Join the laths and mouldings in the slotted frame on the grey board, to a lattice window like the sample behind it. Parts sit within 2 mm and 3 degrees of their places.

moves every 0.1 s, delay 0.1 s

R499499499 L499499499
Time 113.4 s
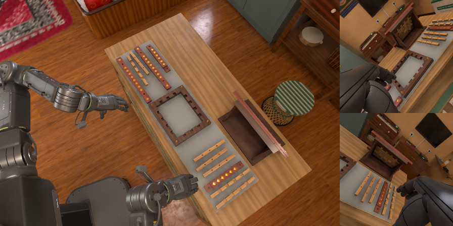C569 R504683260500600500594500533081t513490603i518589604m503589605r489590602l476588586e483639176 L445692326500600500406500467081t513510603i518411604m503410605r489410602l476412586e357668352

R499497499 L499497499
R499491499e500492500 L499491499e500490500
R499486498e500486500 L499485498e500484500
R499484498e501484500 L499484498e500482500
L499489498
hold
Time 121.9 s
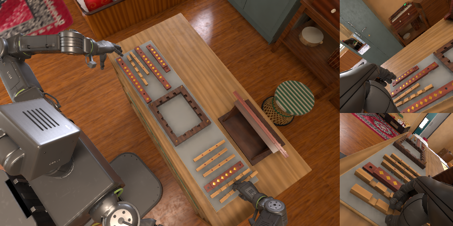C569 R571748254494600496453501588017t513525604i520554605m505554605r492534556l482533550e533670200 L438687382500600500426500433081t513510603i518411604m503410605r489410602l476412586e347663374

R503495506501539500500
R503494507501541500500
R502494507501542500500
R502494506501542500500
R502495506501541500500
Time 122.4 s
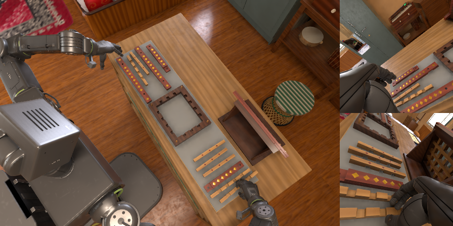C569 R573746256492600499506501600017t513525605i520554605m505554605r492534556l482533550e527668190 L438687382500600500426500433081t513510603i518411604m503410605r489410602l476412586e347663374

R502495506501541500500
R503495505501541500500
R503495505502539500500
R503495505502536500500
R502496504502529499500
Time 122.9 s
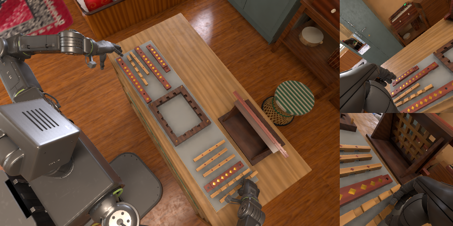C569 R574745259493600504561501579017t513525605i520554605m505554605r492534556l482533550e524667185 L438687382500600500426500433081t513510603i518411604m503410605r489410602l476412586e347663374

R502497502501521499500
R501498501501513499500
hold
hold
hold
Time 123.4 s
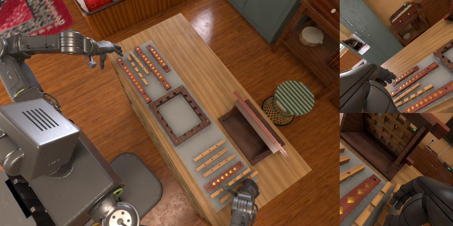C569 R575744260495600507581499558017t513525605i520554605m505554605r492534556l482533550e523667185 L438687382500600500426500433081t513510603i518411604m503410605r489410602l476412586e347663374

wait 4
R499500499
hold
hold
Rt503501500i501504501m500501500
Rt523512497i502520501m500511504r500499503l500500501
Rt539527487i503544493m500539503r499507529l500500512
Rt539541474i502553483m499562490r495543545l494519534
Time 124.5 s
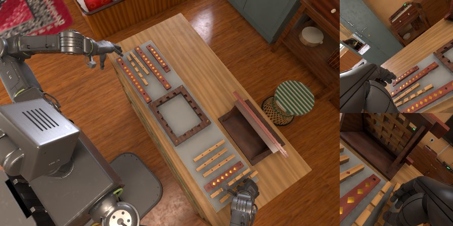C569 R575744260495600508582499558021t526530604i521566606m506560608r492533558l482533551e523667185 L438687382500600500426500433081t513510603i518411604m503410605r489410602l476412586e347663374

Rt518547464i500542479m498558480r494580527l486554531
Rt498540468i499522485r495580498l484565511
Rt493523481i500509492r497550481l487550491
Rt496507494i499500501m500503497r500514490l495518492
Rt498494505i495482514m499481512r500497502l498503497
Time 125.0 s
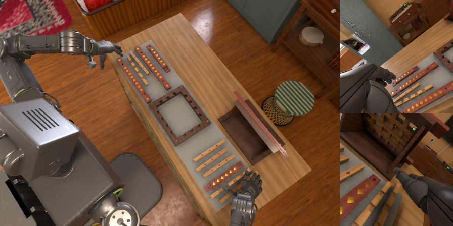C569 R575744260495600508582499558024t552585563i522617585m504625590r485619585l466597578e523667185 L438687382500600500426500433081t513510603i518411604m503410605r489410602l476412586e347663374

Rt493482511i492455522m499442514r502459517l502483509
Rt484471510i494434517m501418487r505426500l510454506
Rt474463501i497443506m502434462r506425469l515439482
Rt475469494i500465498m503468462r504454459l512453466
Rt484480494m501493481l508481467
